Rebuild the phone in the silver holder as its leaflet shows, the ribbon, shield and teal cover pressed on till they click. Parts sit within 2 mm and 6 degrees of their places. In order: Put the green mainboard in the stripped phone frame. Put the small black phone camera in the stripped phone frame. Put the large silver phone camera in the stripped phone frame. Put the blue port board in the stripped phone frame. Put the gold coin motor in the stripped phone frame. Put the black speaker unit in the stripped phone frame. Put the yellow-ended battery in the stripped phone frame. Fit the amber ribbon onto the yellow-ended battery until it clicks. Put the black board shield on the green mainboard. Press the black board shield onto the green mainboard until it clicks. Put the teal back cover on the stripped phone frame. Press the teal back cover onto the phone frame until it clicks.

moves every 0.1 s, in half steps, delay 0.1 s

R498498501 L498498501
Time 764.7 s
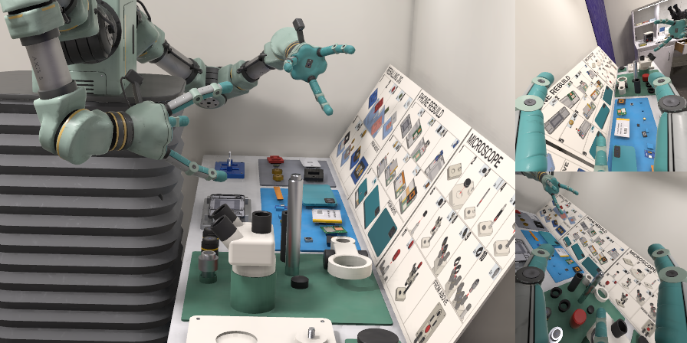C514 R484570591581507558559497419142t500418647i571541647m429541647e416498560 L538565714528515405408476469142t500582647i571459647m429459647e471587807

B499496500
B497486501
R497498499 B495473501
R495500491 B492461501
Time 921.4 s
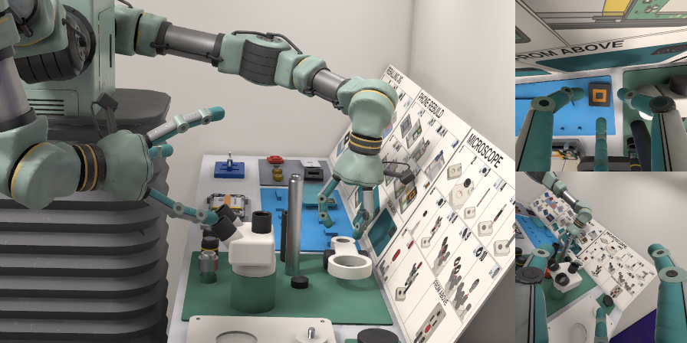C514 R483570536580507559560497420142t500418647i571541647m429541647e416498503 L548624639487599507540512409055t500536647i531482647m469482647e507552685

L489496513 B503497500
L494498510
L494498506
hold
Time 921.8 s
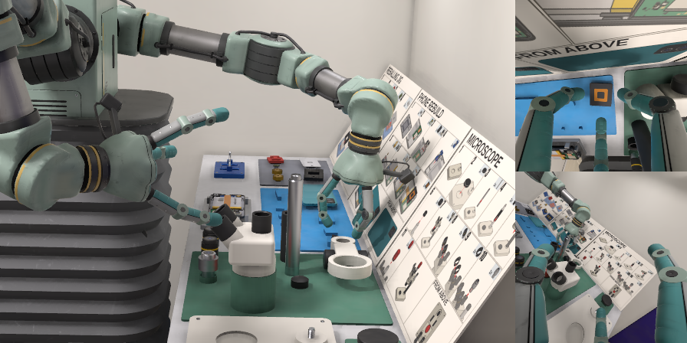C514 R484570535580507559560497420142t500418647i571541647m429541647e416498502 L548624640487599507540512409055t500536647i531482647m469482647e508552687

hold
hold
L498498501502482499500
L498498501505460497500
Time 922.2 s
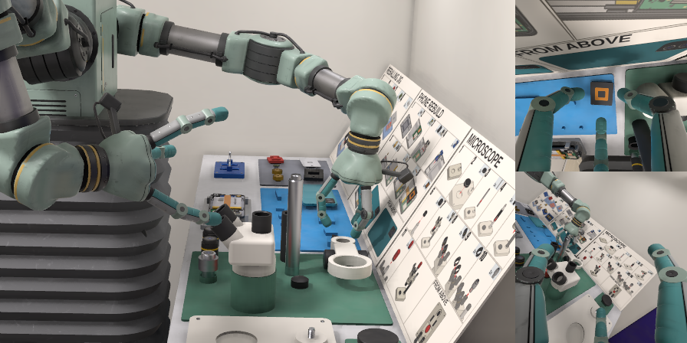C514 R484570535580507559560497420142t500418647i571541647m429541647e416498502 L548624640487599507540512409055t500536647i531482647m469482647e508553686

L496496502509430495500
L496496502512408493500
L496496502516388491500
L497498504518376490500
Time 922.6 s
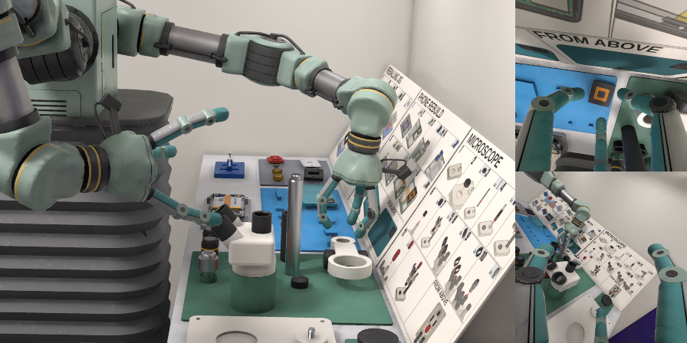C514 R484570535580507559560497420142t500418647i571541647m429541647e416498502 L548624640487599507571515431055t500536647i531482647m469482647e508554686

L496498502517370489500
L497498504517368489500
L498496501517372489500e494522494
L496498502516378491500
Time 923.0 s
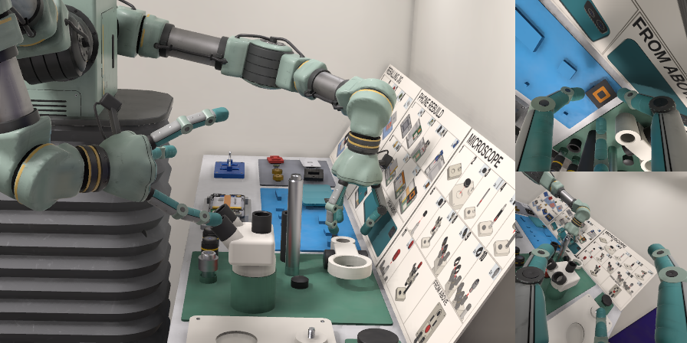C514 R484570535580507559560497420142t500418647i571541647m429541647e416498502 L548624640487599507599513495055t500536647i531482647m469482647e507556687

L498498501514392492500
L497498504511408494500
L499498503509430500500
L502498504505446504500
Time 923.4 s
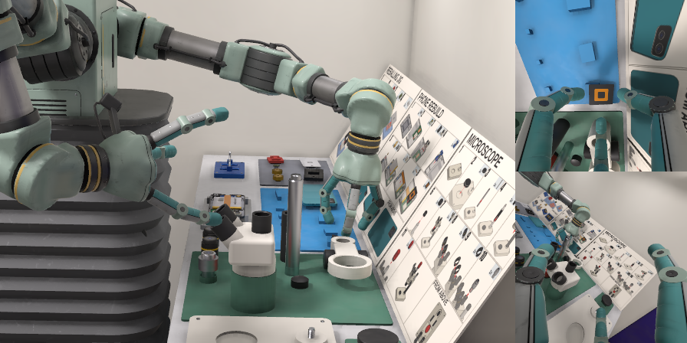C514 R484570535580507559560497420142t500418647i571541647m429541647e416498502 L548624640487599507583507556055t500536647i531482647m469482647e507559687

L501500502502458508500
L501500502500462509500
L502502504501464511500
L503500505500466509500
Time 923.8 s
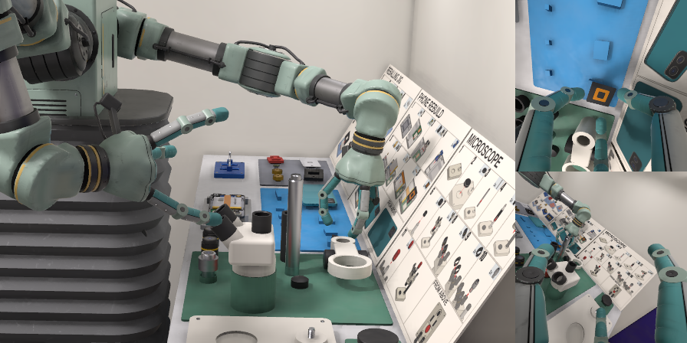C514 R484570535580507559560497420142t500418647i571541647m429541647e416498502 L548625640481598505569510571055t500536647i531482647m469482647e506559683

L502500504501476506500
hold
hold
L496498502500498500500
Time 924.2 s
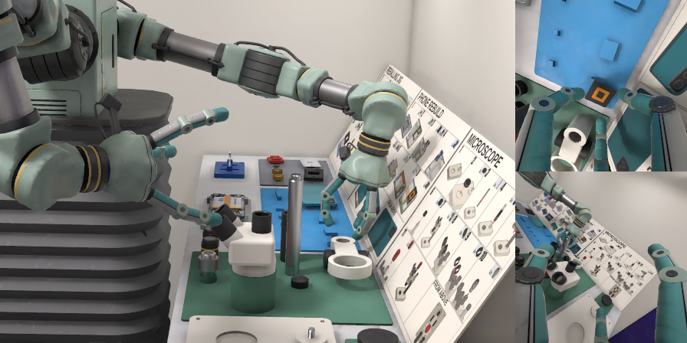C514 R484570535580507559560497420142t500418647i571541647m429541647e416498502 L549625640477597502559512580055t500536647i531482647m469482647e506559681

hold
hold
L494510501503502501500
L492522502506502499500
L491528500
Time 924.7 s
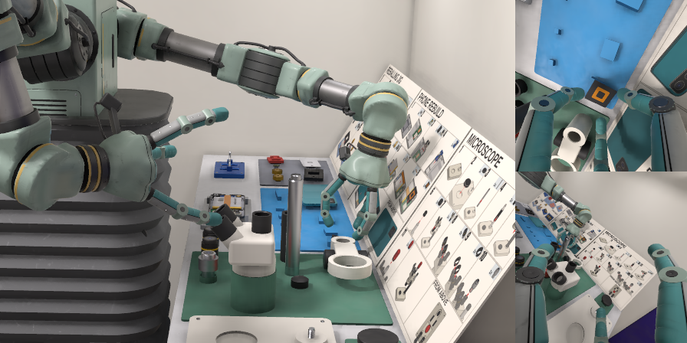C514 R484570535580507559560497420142t500418647i571541647m429541647e416498502 L549626640477597503559511580055t500536647i531482647m469482647e506559680

L491524500
L492516502
L493510504
L496506505500500500500
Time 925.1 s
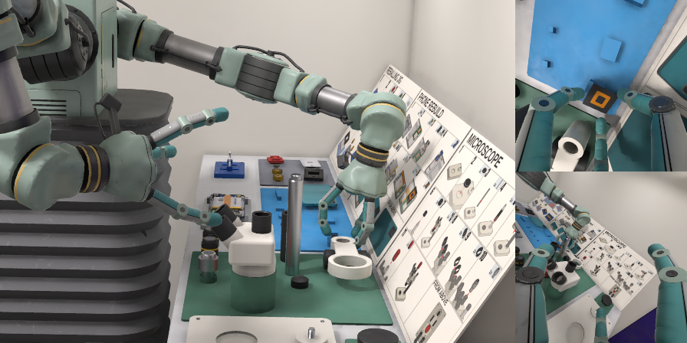C514 R484570535580507559560497420142t500418647i571541647m429541647e416498502 L548630640478597505560509580055t500536647i531482647m469482647e505561679

hold
hold
hold
hold
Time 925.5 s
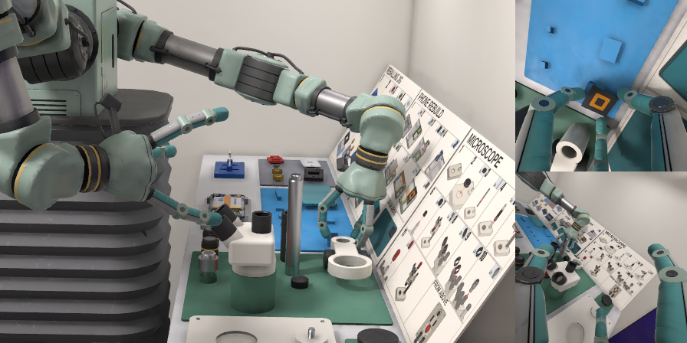C514 R484570535580507559560497420142t500418647i571541647m429541647e416498502 L548631640477597505560509580055t500536647i531482647m469482647e505562679

hold
hold
L495496503
hold
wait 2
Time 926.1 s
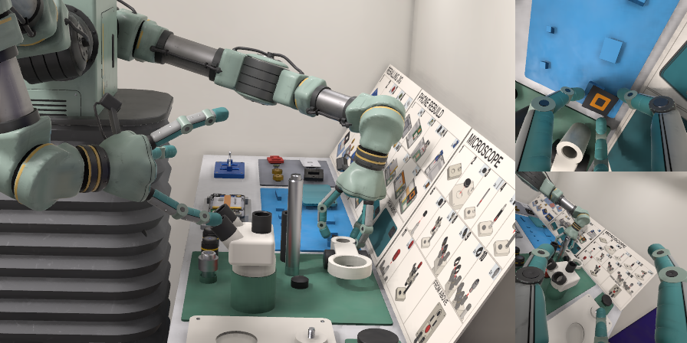C514 R484570535580507559560497420142t500418647i571541647m429541647e416498502 L548631640477597505560509580055t500536647i531482647m469482647e505562679

hold
Lt500495500i495503500m505503500
hold
Lt500495500i495503500m505503500
Lt500495500i495503500m505503500
Lt500495500i495503500m505503500
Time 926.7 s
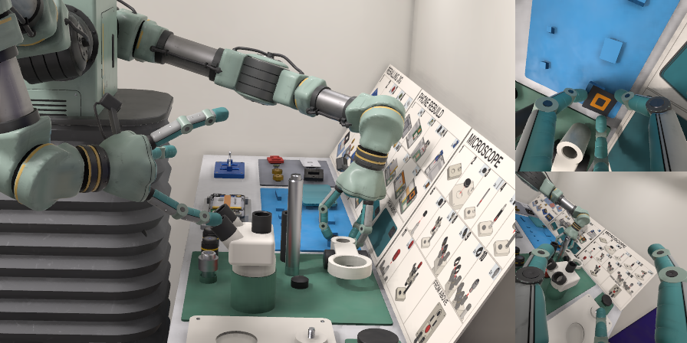C514 R484570535580507559560497420142t500418647i571541647m429541647e416498502 L548631640477597505560509580045t500530647i527485647m474485647e505562679

Lt500499499i498501499m502501499
Lt500497498i494503497m506503497
Lt500496498i493504497m507504497
Lt500495499i493504498m507504498
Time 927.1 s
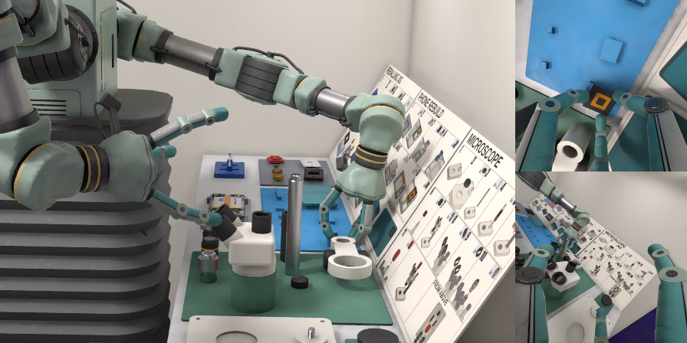C514 R484570535580507559560497420142t500418647i571541647m429541647e416498502 L548631640477597505560509580037t500527646i523487646m478487646e505562679

Li494504498m506504498
Lt500494499i494504498m506504498
Lt500494498i493504497m507505497
Lt500493498i492505497m508505497
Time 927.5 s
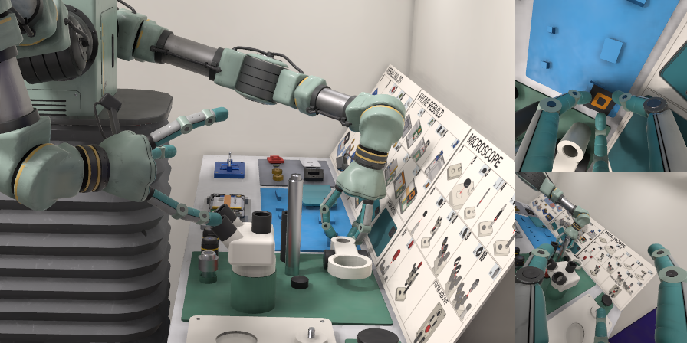C514 R484570535580507559560497420142t500418647i571541647m429541647e416498502 L548630640477597505559510580035t500527646i522488645m479488646e505562679

Lt500493497
L497498504
L497494504
L499488503
L499482503
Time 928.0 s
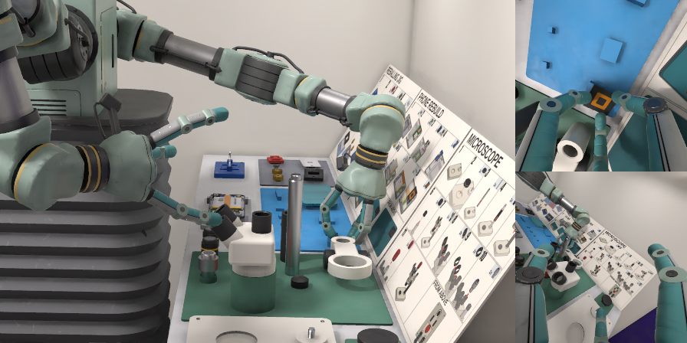C514 R484570535580507559560497420142t500418647i571541647m429541647e417498502 L548630640477597505559510580034t500526646i522488646m480487646e505561679

L501476502
L503472501
L502474499
L500482500
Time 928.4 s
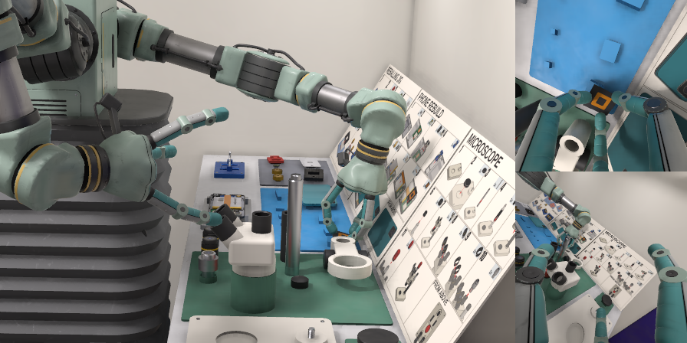C514 R484570535580507559560497420142t500418647i571541647m429541647e416498502 L548627640477597505560509580034t500526646i522488646m480487646e506559679

hold
hold
hold
L488482507
L475470514499498498500
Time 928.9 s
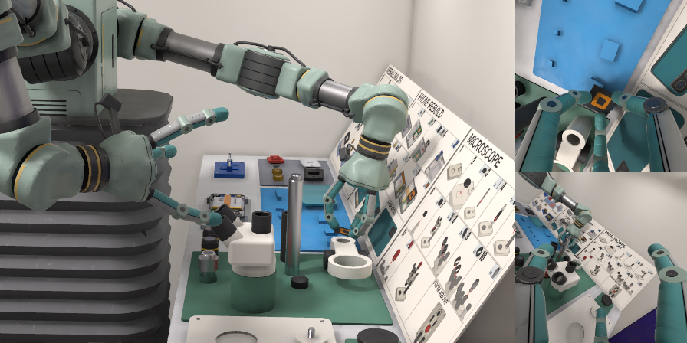C514 R484570535580507559560497420142t500418647i571541647m429541647e416498502 L549626640477597505560509580034t500526646i522488646m480487646e506558679

L455466527499498494500
L436472537498496492500
L415482549498494492500e492532626
L398488556497494490500
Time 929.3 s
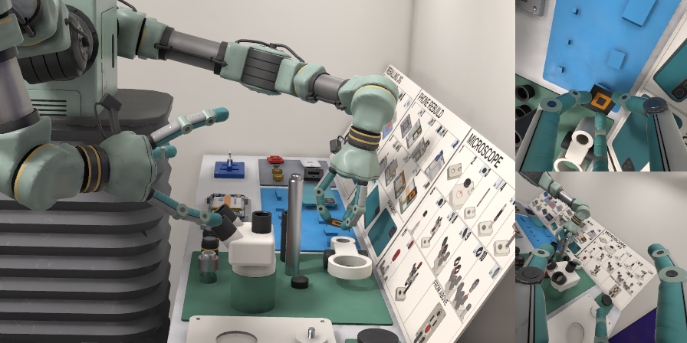C514 R484570535580507560560497420142t500418647i571541647m429541647e416498502 L542621644481598505559508581034t500526646i522488646m480487646e506560697

L388494562497494490500
L380494564496494489500
L376496566497492490500
L376498568497492490500e460522609
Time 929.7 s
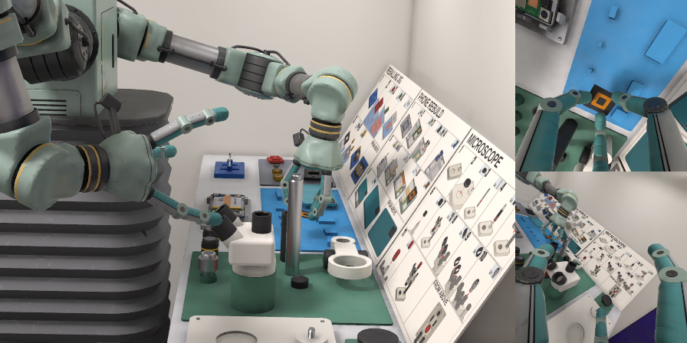C514 R484570535580507559560497420142t500418647i571541647m429541647e416498502 L525621653487599502556505583034t500526646i522488646m480487646e501567717

L376498568497492490500e457516601
L376498568497494490500
L380498564497494490500
L387498560497494490500
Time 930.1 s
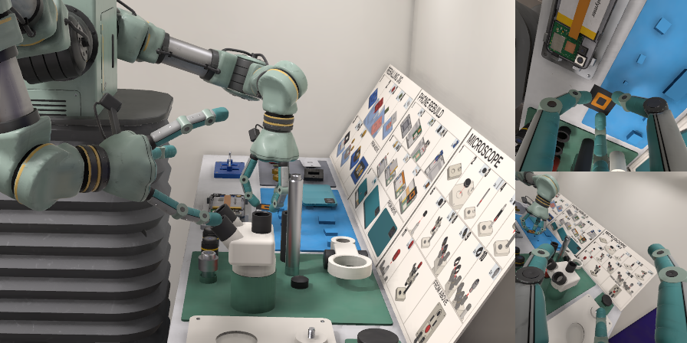C514 R484570535580507560560497420142t500418647i571541647m429541647e417498502 L506621663493600500553503585034t500526646i522488646m480487646e494569733

L402500554498494492500
L418506545499496494500
L439512534500496496500
L458520523500498496500
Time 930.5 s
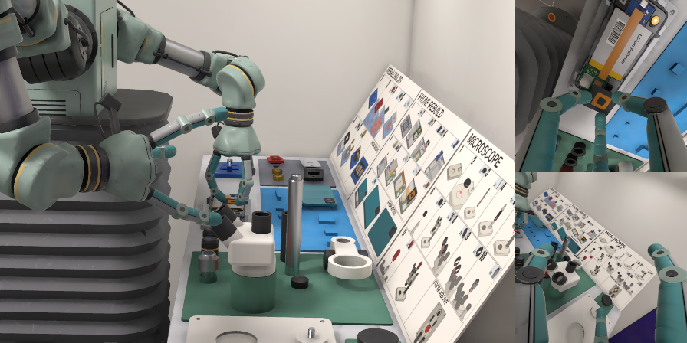C514 R484570535580507559560497420142t500418647i571541647m429541647e417498502 L489622672499600499550502587034t500526646i522488646m480487646e487572742

L475518514e487508514
Le495502507
L495504503500500500500
hold
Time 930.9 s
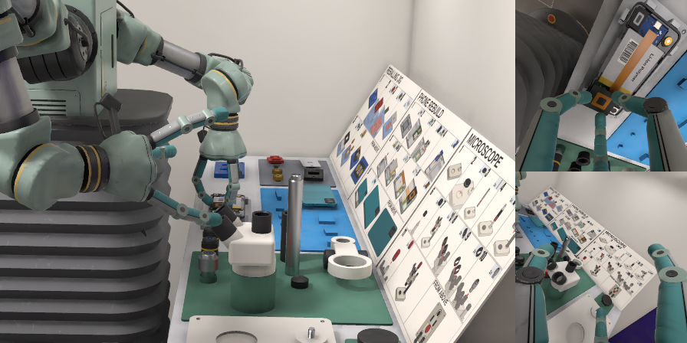C514 R484570535580507559560497420142t500418647i571541647m429541647e417498502 L487624673500600499550501587034t500526646i522488646m480487646e485573743

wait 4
L500498500
hold
L501500502
hold
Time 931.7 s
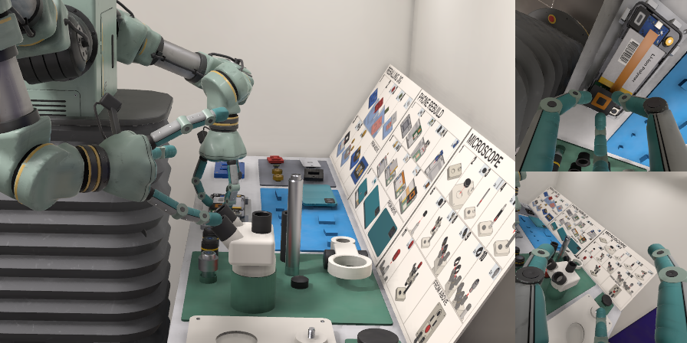C514 R484570535580507559560497420142t500418647i571541647m429541647e417498502 L487624673499600499550501587034t500526646i522488646m480487646e486573743

hold
L498498501
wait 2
L499500503500498500500
L499502503498496501500
L499506503
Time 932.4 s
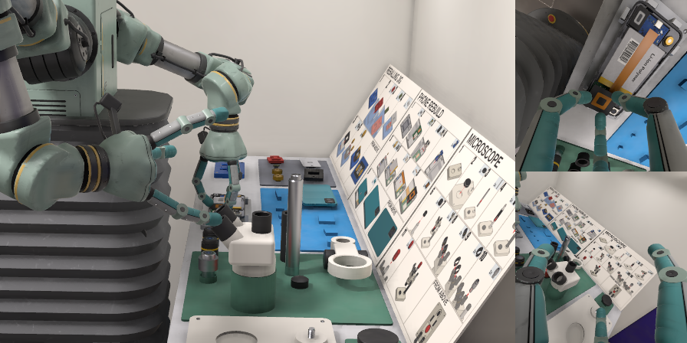C514 R484570535580507559560497420142t500418647i571541647m429541647e417498502 L487625673499600499549501587034t500526646i522488646m480487646e485573743

L499506503
L499506503
L498504501
hold
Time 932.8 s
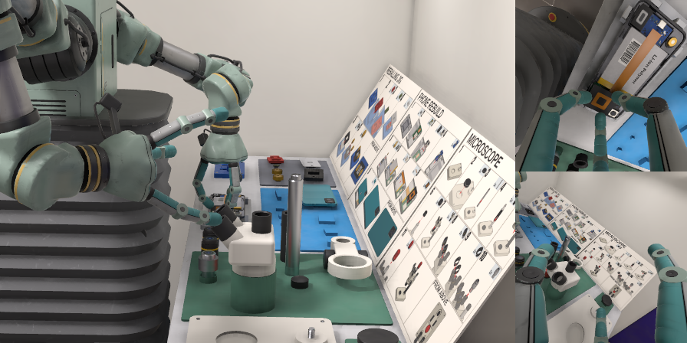C514 R484570535580507559560497420142t500418647i571541647m429541647e417498502 L487626673499600498548502588034t500526646i522488646m480487646e484574744

hold
L498500501
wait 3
Lt500494498
Lt500498499i496502498m503503498
Lt500504500i503498500m495499500
Lt500507501i507495501m491496501
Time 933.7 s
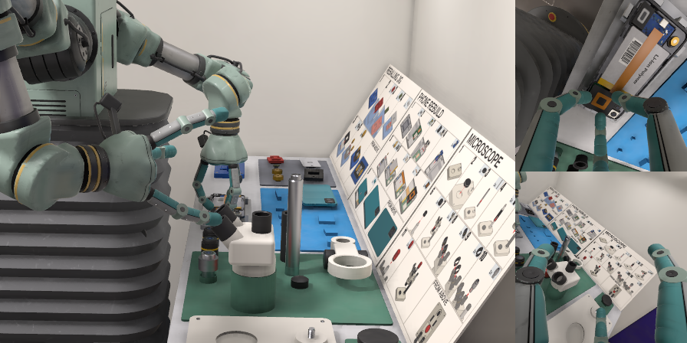C514 R484570535580507559560497420142t500418647i571541647m429541647e417498502 L487626673499600498548502588034t500527646i522488646m480487645e484575744

Lt500508501i509494501m490495501
Lt500505501i506496501
Lm497499500
hold
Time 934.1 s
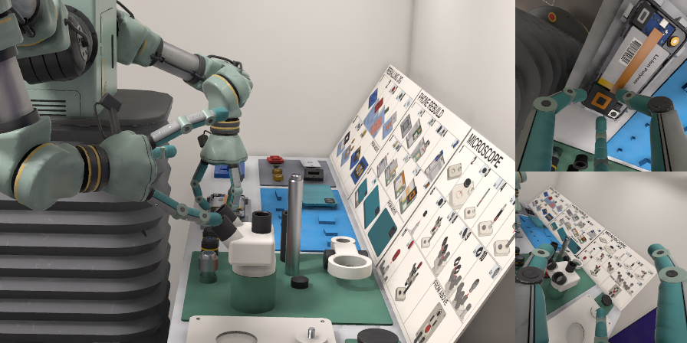C514 R484570535580507559560497420142t500418647i571541647m429541647e417498502 L487626673499600499548502588052t500534647i529483647m470483646e484574743

Lt500501500
L499494503
L499490503
L499484503
L496482502
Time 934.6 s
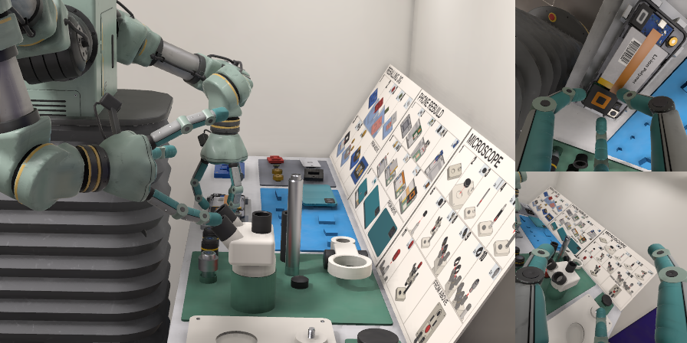C514 R484570535580507559560497420142t500418647i571541647m429541647e417498502 L487625673499600499548502588053t500535647i529483647m470483646e485574744

L498480501
L498482501
hold
hold
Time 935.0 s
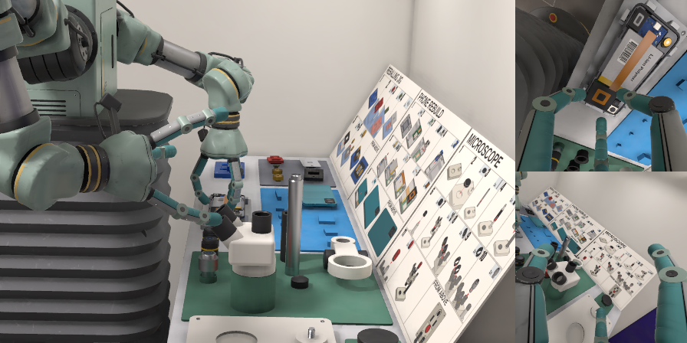C514 R484570535580507559560497420142t500418647i571541647m429541647e417498502 L487623673499600498548502588053t500535647i529483647m470483646e486572743

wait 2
L498500501t500495500i496502500m504502500
L496504502502500499500t500488500i490506500m510505500
L496506502t500488500i490506500m510505500
L496508502t500488500i489506500m510506500
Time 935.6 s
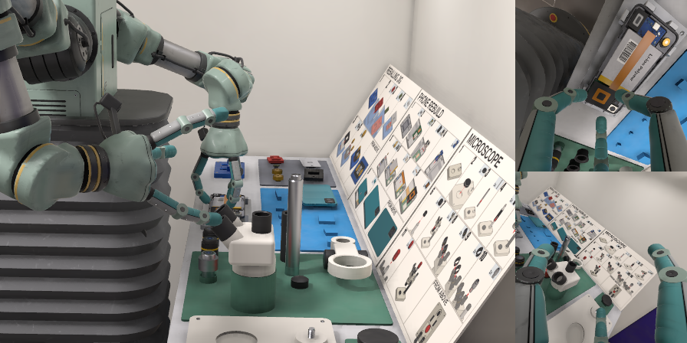C514 R484570535580507559560497420142t500418647i571541647m429541647e417498502 L487623673499600499548501588039t500527647i524486647m476486646e486573743

L499506503501500497500t500488500i489506500m510506500
L499506503t500495500i495503500m509505500
L499506503t500495500i495503500m504502500
L496508502502500499500t500499499i498501499e504494498
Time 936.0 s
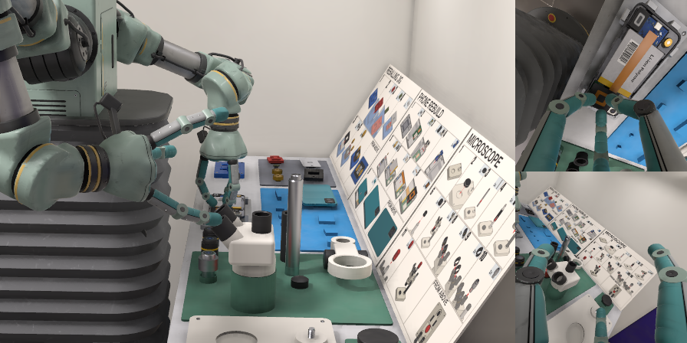C514 R484570535580507559560497420142t500418647i571541647m429541647e417498502 L487624673500600499548500588016t500515647i514492647m487492647e485573743

L496510502t500495498i494504497m504502497e504492500
L498510501t500499500i498501500m502501500e506490499
L498510501t500498500i497502499m503502499e503496501
L498508501t500496498i494503497m506504497
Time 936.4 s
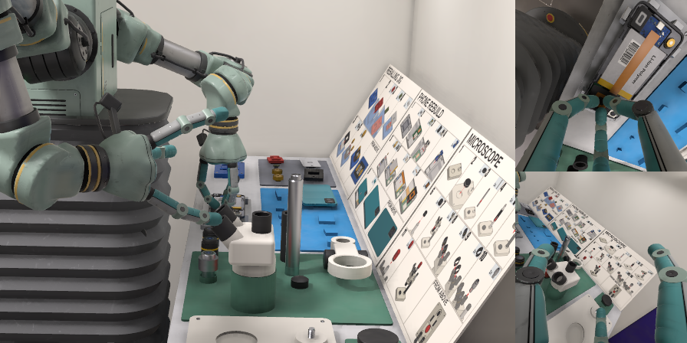C514 R484570535580507559560497420142t500418647i571541647m429541647e417498502 L487626673500600500548500588008t500512646i510494646m489494646e486572743

L498510501t500493497i491505495m509506495
L498510501t500502502i503498502m498499502
L498508501i505497503
Lt500506503
